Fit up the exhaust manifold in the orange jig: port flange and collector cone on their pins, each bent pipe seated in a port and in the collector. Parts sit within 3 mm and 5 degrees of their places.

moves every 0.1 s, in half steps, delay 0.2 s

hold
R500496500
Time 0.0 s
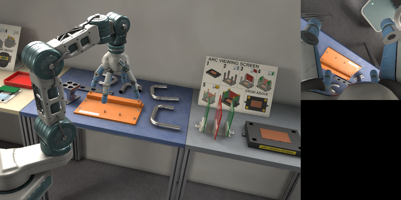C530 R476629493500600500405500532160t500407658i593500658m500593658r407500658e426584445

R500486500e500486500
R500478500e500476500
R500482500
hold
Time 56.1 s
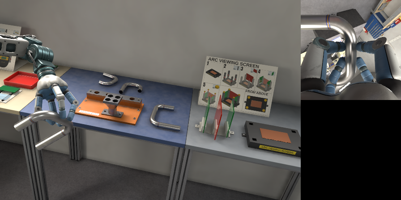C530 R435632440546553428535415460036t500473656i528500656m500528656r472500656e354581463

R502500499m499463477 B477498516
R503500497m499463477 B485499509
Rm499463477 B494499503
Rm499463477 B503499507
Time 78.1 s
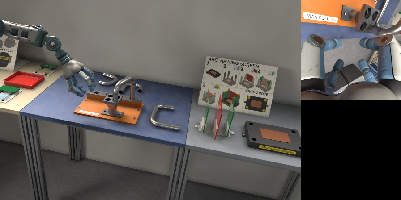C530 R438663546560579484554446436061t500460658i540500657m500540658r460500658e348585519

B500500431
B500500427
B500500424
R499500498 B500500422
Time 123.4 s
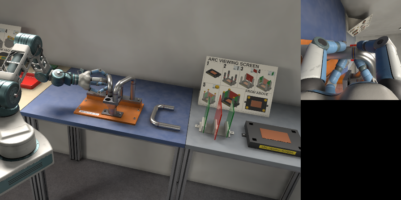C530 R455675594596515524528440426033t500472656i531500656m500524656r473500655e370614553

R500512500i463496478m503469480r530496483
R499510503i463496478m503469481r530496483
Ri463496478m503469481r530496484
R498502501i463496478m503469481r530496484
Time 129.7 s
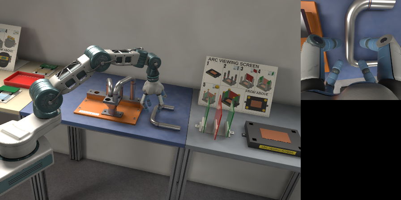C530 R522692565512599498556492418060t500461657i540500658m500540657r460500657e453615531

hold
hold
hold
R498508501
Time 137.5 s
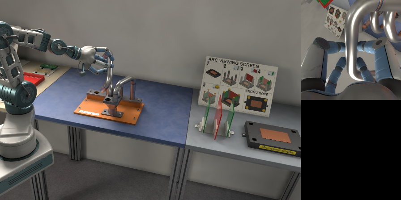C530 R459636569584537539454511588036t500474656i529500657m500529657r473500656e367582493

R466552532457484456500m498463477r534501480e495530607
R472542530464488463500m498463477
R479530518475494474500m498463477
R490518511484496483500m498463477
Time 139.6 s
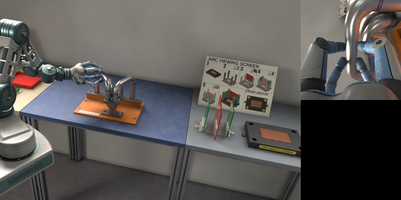C530 R448656579589512545461571559036t500474656i529500657m500529656r473500656e367593530

Ri462501476m498463477
Ri462501476m498463477
Ri462501476m498463477r533501481
Ri462501476m497463477r533501481
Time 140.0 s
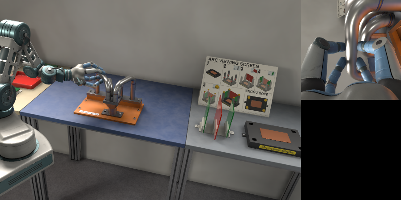C530 R448657579589512544461571559036t500474656i529500657m500529656r473500656e367594531

Ri462501476m497463477r533501481
R500500500i462501476m497463477r533501481
R500504500i462501476m497463477r533501481
R500506500i462501476m497463477r533501481
R500506500t500518492i470501484m498471485r526501487
R499504498t500506498i489500496m499489496r509500497
Rt500499500i501500500m500501500r499500500
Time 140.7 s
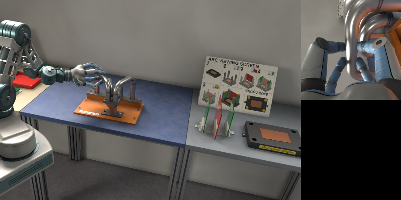C530 R449658579589512544461571559036t500474656i529500657m500529656r473500656e367594531

R498500501t500497500i503500500m500503500r497500500
Rt500495500i505500500m500505500r495500500
Rt500489500i509500500m500510500r490500500
Rt500488501i510500500m500511500r488500500
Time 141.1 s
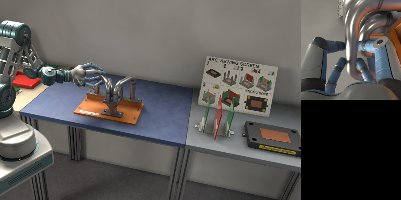C530 R448658579589512545461571559043t500471656i532500657m500532657r470500657e367595532

Rt500492501i506500500m500507500r492500501
Rt500498500i502500500m500501500r497500500
Rt500501500i499500500
Rr501500500
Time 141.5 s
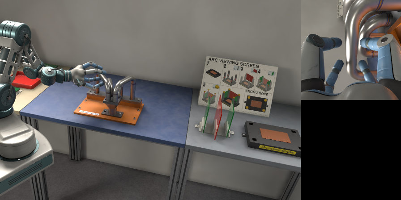C530 R448658579589512544461571559062t500460657i541500657m500541657r460500657e367595532

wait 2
R497500497
R490500493
R474496485e474498481
R458492479t500493500i506500500m500506500r493500500
R448486475t500481500i518500500m500518500r481500500e452494456
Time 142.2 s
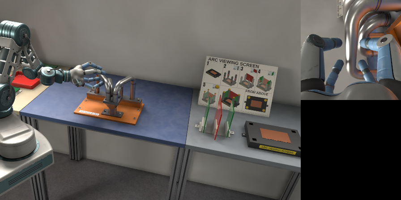C530 R447658578589512544461571559061t500460657i540500657m500540657r460500657e366595532

R448480475t500471500i529500500m500529500r471500500
R452466475t500467500i537500500m500536500r464500500e454480435
R457454477t500465500i534500501m500534501r466500501
R460446478m500522501r478500501
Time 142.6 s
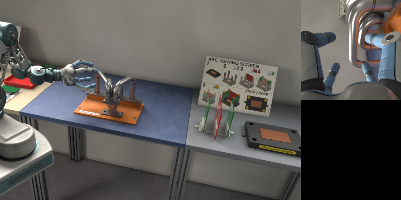C530 R436655573589512545461571559105t500437658i560500658m500560658r439500658e357593523

R464444483i516500499m500516499r484500499e466472423
R473458488t500496500
R482472488
R492490497t500499500
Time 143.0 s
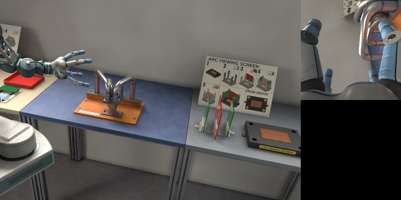C530 R428644569589512545461571559160t500408658i591500658m500590658r409500658e350587507

hold
hold
hold
hold
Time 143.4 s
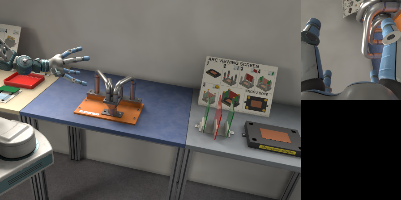C530 R426641568589512545461571559160t500406658i594500658m500594657r406500657e348586503

hold
hold
hold
hold
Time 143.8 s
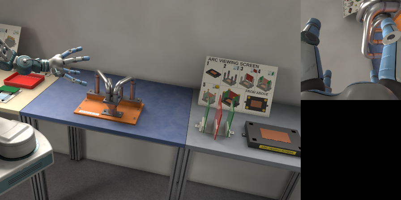C530 R426641568589512544461571559160t500406658i594500658m500594657r406500657e348586503

hold
hold
hold
hold
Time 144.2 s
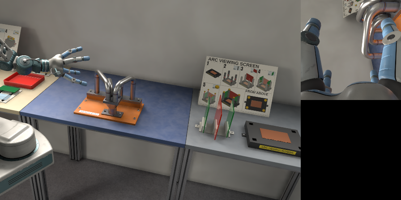C530 R426641568589512544461571559160t500406658i594500658m500594657r406500657e348586503

done
